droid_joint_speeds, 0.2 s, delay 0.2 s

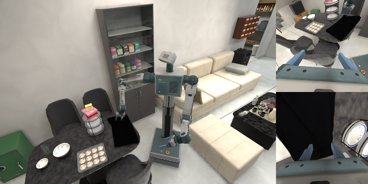R joints -37 65 111 31 -71 -4, 290 -592 897, 4 -37 -93, 55 -77 33, 60. L joints 35 -4 78 54 -102 -90, 664 27 1100, 1 -83 -56, -94 19 -29, 110. Torso joints 915. Camera 1448 114 2162, -79 -28 -55, -29 96 -8

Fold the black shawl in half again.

[0.73, -0.49, -0.61, 0.01, -0.30, -0.89, 0.46, -0.01, 0.00, 0.02, 0.00, -0.01, 0.01, 0.00, 0.000]
